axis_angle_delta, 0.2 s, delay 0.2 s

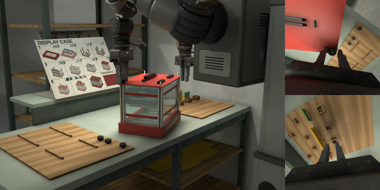R 642 -318 147, 0 0 -100, -100 0 0, 20. L 482 204 225, 0 0 -100, -41 91 0, 35. Base. Camera -587 957 454, 76 -61 -22, -63 -78 0

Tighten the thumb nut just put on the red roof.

right position: 0.0 0.0 0.0
left position: 0.0 -0.1 0.0; rotation: 0.00 0.00 1.00 32.3
base: 0.0 0.0 0.0
